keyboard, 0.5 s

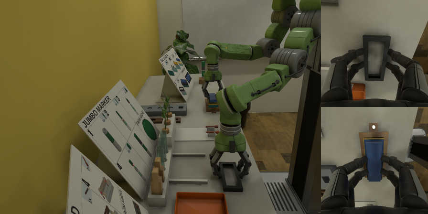R 253 462 1234, -1 100 0, 99 1 -12, 27, tips 18 -22 146, 18 22 146, -18 21 146, -18 -22 146. L 184 508 638, -1 100 0, 100 1 -10, 50, tips 18 36 146, 18 -30 146, -18 -31 146, -18 35 146. Base. Camera 526, -3 38 92, 100 8 0

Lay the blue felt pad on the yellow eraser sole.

R> d1 f6 s3 k1 l4 x15 L> x15 middle 0 -1 1
